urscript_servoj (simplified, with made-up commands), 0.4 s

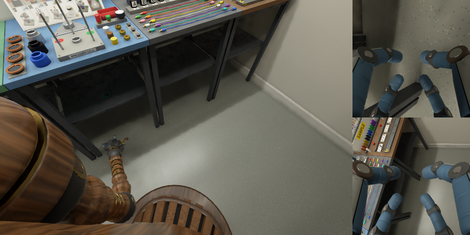R joints 51 116 -48 93 82 -95 -144, 743 -253 1279, 77 0 -64, -63 -19 -75, 60, tips 0 -40 179, 39 0 178, 0 40 179, -39 0 179. L joints 53 -4 -5 67 -11 -16 70, 452 663 112, 45 57 -69, 42 -81 -40, 50, tips 0 35 179, 35 0 179, 0 -35 179, -34 0 179. Torso joints 6. Base. Camera 102 22 1239, 54 18 -82, 31 -95 0
right: servoj([0.8976, 2.0252, -0.8366, 1.6222, 1.4267, -1.6566, -2.5143])
right: rq_move(177)
right: set_thumb([0.000, -0.040, 0.179])
right: set_index([0.039, 0.000, 0.178])
right: set_middle([0.000, 0.040, 0.179])
right: set_ring([-0.039, 0.000, 0.179])
left: servoj([0.9241, -0.0691, -0.0928, 1.1622, -0.1927, -0.2872, 1.2199])
left: rq_move(190)
left: set_thumb([0.000, 0.035, 0.179])
left: set_index([0.035, 0.000, 0.179])
left: set_middle([0.000, -0.035, 0.179])
left: set_ring([-0.034, 0.000, 0.179])
set_torso([0.006])
set_base([0.000, 0.000, 0.0000])

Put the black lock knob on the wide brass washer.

right: set_ring([-0.039, 0.000, 0.178])
left: servoj([0.8873, -0.0696, -0.0567, 1.2120, -0.1277, -0.5644, 1.0559])
left: set_ring([-0.035, 0.000, 0.179])
